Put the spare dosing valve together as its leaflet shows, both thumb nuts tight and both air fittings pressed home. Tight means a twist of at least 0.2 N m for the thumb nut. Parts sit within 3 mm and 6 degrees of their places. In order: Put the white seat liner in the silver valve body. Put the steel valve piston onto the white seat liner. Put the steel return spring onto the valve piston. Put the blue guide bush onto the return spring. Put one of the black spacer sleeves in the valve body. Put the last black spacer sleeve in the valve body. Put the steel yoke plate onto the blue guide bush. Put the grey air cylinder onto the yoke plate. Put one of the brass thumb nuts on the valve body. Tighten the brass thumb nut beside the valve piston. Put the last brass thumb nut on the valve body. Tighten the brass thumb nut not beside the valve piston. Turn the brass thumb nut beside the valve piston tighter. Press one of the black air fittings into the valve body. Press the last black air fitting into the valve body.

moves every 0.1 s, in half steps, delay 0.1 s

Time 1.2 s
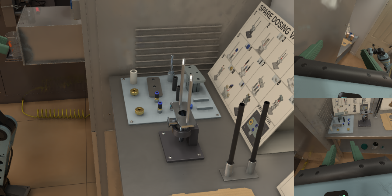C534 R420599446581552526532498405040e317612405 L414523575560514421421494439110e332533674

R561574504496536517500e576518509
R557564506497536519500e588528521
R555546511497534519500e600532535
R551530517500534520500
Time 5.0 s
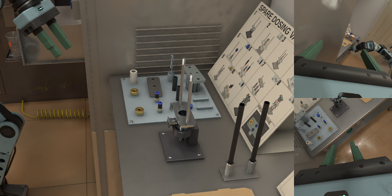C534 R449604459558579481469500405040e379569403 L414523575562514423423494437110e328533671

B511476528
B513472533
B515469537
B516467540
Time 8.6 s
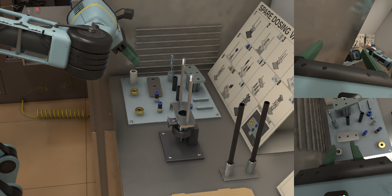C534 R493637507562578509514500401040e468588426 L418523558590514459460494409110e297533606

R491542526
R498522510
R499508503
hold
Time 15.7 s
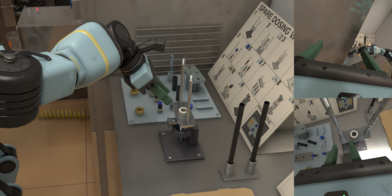C534 R516627447565576509514501401033e452575374 L417523558590514459460494409110e297533606

R515498611501500497500
R513498610501500497500
R513496610
R515498609501500497500
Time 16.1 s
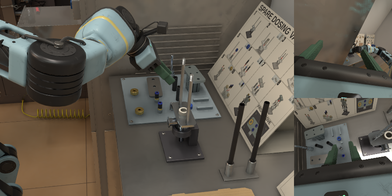C534 R519626471566575509514500401033e464578394 L418523558590514459460494409110e297533606

R515500609e531506602
R513500610501498497500e524502605
R513496610500498496500e517502608
R514498607
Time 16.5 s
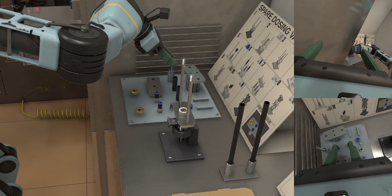C534 R522626495567574510514500401033e469580417 L418523558590514459460494409110e297533606

R513502601
R510510572501500497500
R505516541
R503514516
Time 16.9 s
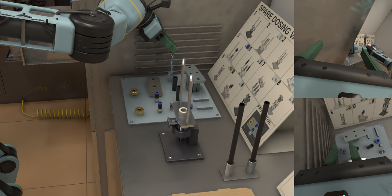C534 R524628513568573510514500401033e469581434 L418523558590514459460494409110e297533606

hold
hold
hold
R499514498500500500491
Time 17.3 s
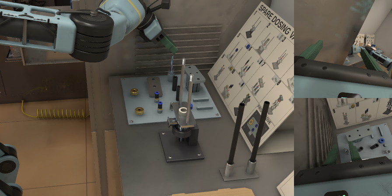C534 R525629515568573510514500401033e469582435 L418523558590514459460494409110e297533606

R499528498
R500536500
R502532499
R500532500
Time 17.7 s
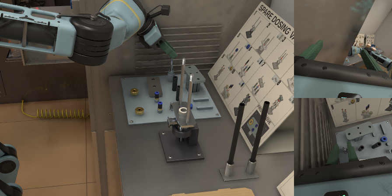C534 R525635515568573510514500401024e468585435 L418523558590514459460494409110e297533606

R500526500
R500516500
hold
hold
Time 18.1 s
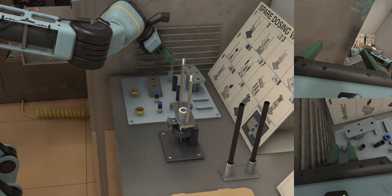C534 R525639514568572510514500401024e467587435 L418523558590514459460494409110e297533606

hold
R500500500500500500476
hold
hold
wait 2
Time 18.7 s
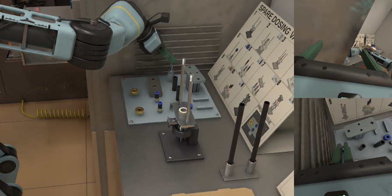C534 R525639514568572510514500401007e467587435 L418523558590514459460494409110e297533606

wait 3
R500478500
R500454500
R499430498
R498420490e513456484
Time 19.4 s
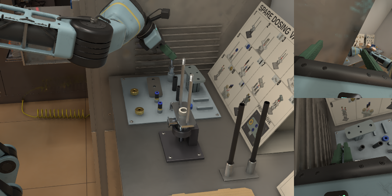C534 R525633514568572510514500401007e468583434 L418523558590514459460494409110e297533606

R497428462e512458458
R492446431e508470429
R490464406
R489478394
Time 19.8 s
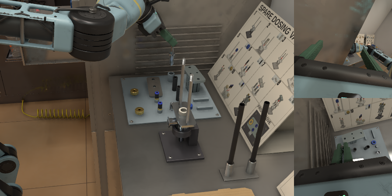C534 R523618504568572510514500401007e470576420 L418523558590514459460494409110e298533606

R488486392
R488486392
R488486392
R488484392e464482402
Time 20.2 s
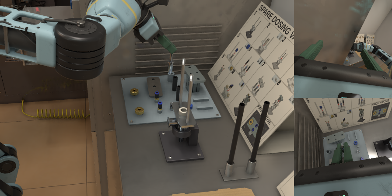C534 R521615481568572510514501401007e466575397 L418523558590514459460494409110e298533606

R488484392e457478401
R489484394e450482404
R488486392e442486407
R489482394e436482412
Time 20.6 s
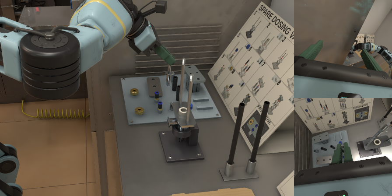C534 R518611457568572510514500401007e455571376 L418523558590514459460494409110e298533606

R488484396
R489484404
R491490423
R495492448
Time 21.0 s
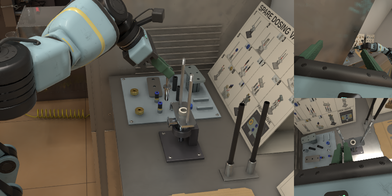C534 R515608436569572510514500401007e440568361 L418523558590514459460494409110e298533606

R498496475
hold
hold
R500500500
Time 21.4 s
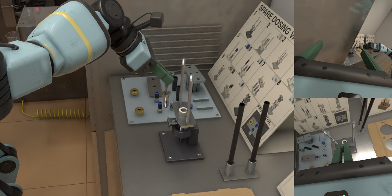C534 R515607431568572510514500401007e438567359 L418523558590514459460494409110e298533606

R502500499
R516500502
R531500506
R541500508
R544500507
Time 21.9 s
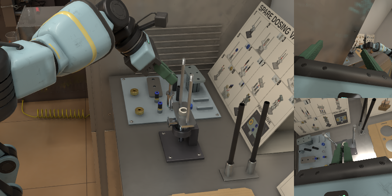C534 R519607431568572510514500401007e441568362 L418523558590514459460494409110e297533606

R535502505
R523506503
R512510502
R503514501
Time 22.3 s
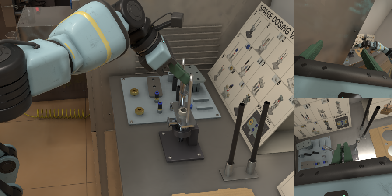C534 R526608432568572510514500401007e444569364 L418523558590514459460494409110e297533606

R500516500
R500518500
R500530500
R499542498
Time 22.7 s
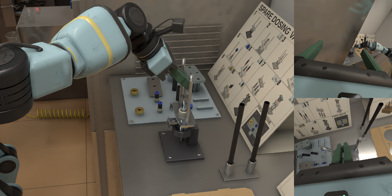C534 R526612432569572510514500401007e444570364 L418523558590514459460494409110e297533606

R499540498e501504502
R498528501
R498512501
R498506501
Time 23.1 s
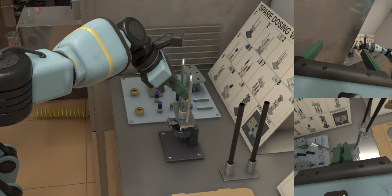C534 R526620432568572510514500401007e444571365 L418523558590514459460494409110e297533606

hold
R500500500
R500500500500500500510
hold
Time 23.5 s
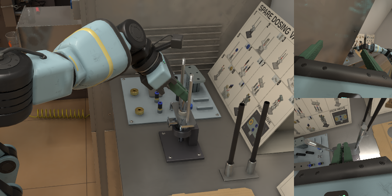C534 R526620432569572510514500401014e444571365 L418523558590514459460494409110e297533606

hold
hold
R497498499
R484492498
R467484495
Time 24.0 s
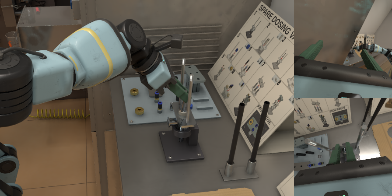C534 R526620432569572510514500401017e444571364 L418523558590514459460494409110e297533606

R462480493
R465482495
R480492498
R493498499
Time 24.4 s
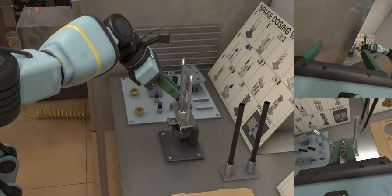C534 R518616431569572510514500401017e440569361 L418523558590514459460494409110e297533606

hold
hold
R480500498500498500514
R461504501499496503500
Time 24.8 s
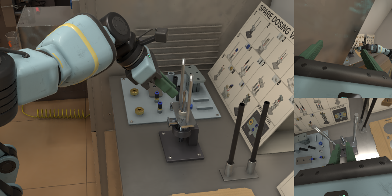C534 R518616431569572510514500401017e439569360 L418523558590514459460494409110e297533606

R456518524499494503500
R466532547499494503500
R494542570499494503500
R522546582499494503500e563524560
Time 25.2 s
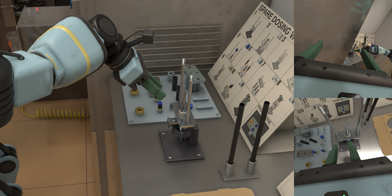C534 R509621438567573512518500402031e443572363 L417523558590514459460494409110e297533606

R535548585501494502500e565524570
R535546585501494502500
R533548586499494503500
R533548586499494503500
